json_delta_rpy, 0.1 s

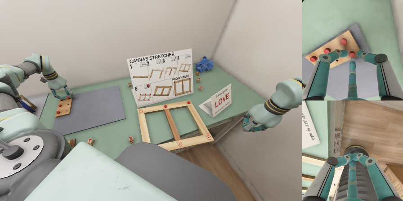R 509 -243 956, 1 0 -100, -88 -47 -1, 0, tips 0 -6 146, 4 3 147, -5 2 147. L 298 762 895, 0 0 -100, 69 72 0, 29, tips 0 22 147, 20 -12 146, -19 -11 147. Base. Head 27 48. Camera 95 38 1421, 59 30 -75, 45 -89 0

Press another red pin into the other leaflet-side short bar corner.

{"right": {"grip": 0.34}, "left": {"position": {"x": -0.2, "y": -0.3, "z": -1.1}, "grip": 0.15, "thumb": {"thumb_x": 0.0, "thumb_y": -2.1, "thumb_z": 0.0}, "index": {"index_x": -1.1, "index_y": 0.6, "index_z": 0.0}, "middle": {"middle_x": 1.4, "middle_y": 0.8, "middle_z": -0.4}}}
